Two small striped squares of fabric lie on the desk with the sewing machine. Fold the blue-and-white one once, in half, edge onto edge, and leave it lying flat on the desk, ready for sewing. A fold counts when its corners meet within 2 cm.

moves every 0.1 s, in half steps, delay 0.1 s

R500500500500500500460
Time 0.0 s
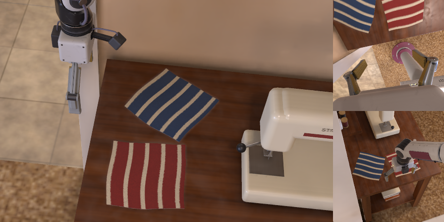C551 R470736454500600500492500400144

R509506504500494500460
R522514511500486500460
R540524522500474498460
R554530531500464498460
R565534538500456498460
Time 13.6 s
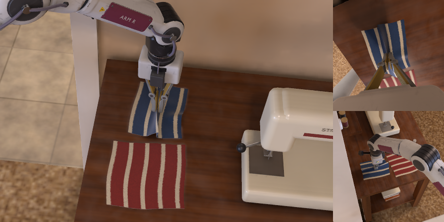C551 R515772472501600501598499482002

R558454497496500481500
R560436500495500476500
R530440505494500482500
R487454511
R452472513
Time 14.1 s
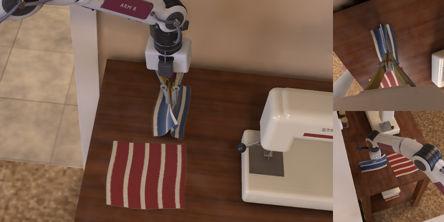C551 R523763472513599498598487483002

R425494515499500498500
R412510516
R410530516500500500500
R414544517
R425554513
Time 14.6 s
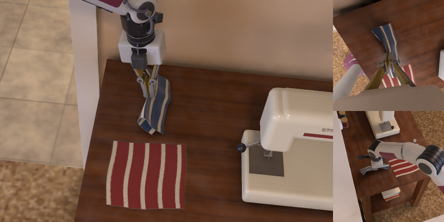C551 R507763476515599498597485483002

R438556512500500502500
R453548508
R466538506
R479522503
hold
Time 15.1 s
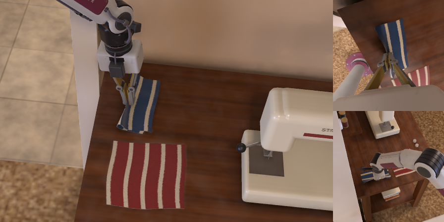C551 R495774478514599497597486483002

hold
hold
hold
R500500500500500500527
hold
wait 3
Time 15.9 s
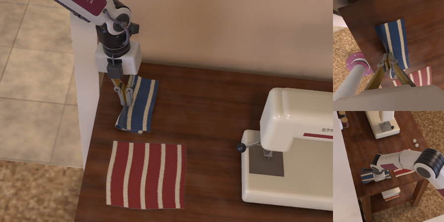C551 R494774478514599497597486483003

hold
R502498500501500502500
R504484499502500509500
R507466497503504515525
R511454496506528520500
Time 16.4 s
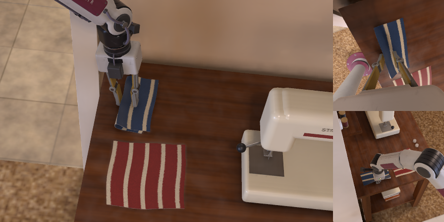C551 R495774478513599498598487483030

R514454495508554520540
R516470492507582516540
R515488489504598509540
R512504491501606502540
R512514493500608500540
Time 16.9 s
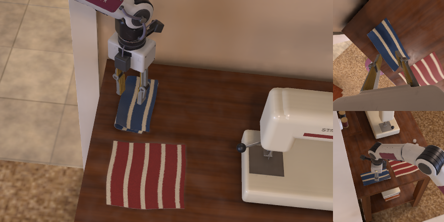C551 R498766476500600500583500445061

R511520496500608500540
R511524498500608500540
R509526498500608500540
R504526499500598500530
R498528500500574500500
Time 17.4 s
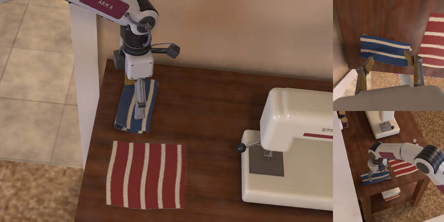C551 R500770475500600500518500402112

R487528503500546500500
R470526505500522500500
R457518508
R448510510
R446504510
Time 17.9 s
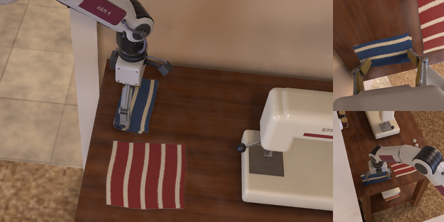C551 R496776476500600500483500402120

R446500510
R451496509500500500500
R461488507
R474482506
R487486503
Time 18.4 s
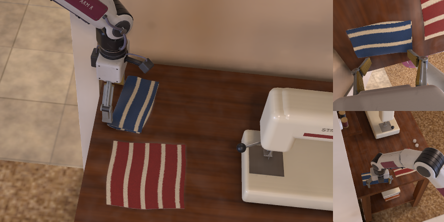C551 R485775478500600500482500402120

R496492501
hold
hold
R498468500
R496434501
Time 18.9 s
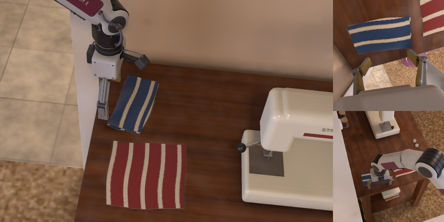C551 R484773478500600500482500402120

R498400501
R500396500
R502422499
hold
hold
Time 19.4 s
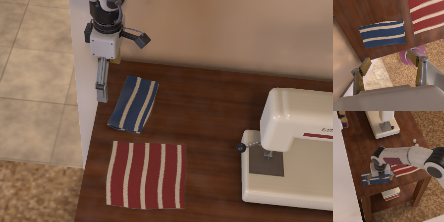C551 R483756478500600500482500402120

hold
hold
hold
hold
hold
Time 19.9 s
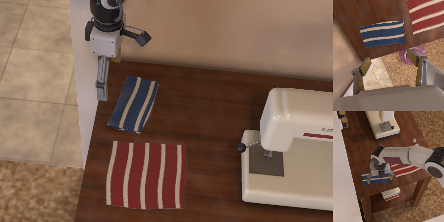C551 R484755478500600500482500402120

hold
hold
hold
hold
hold
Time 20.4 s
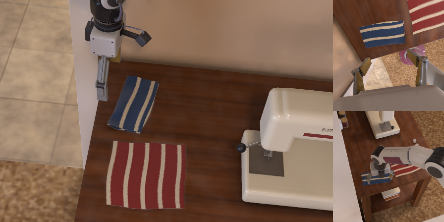C551 R484755478500600500482500402120

done
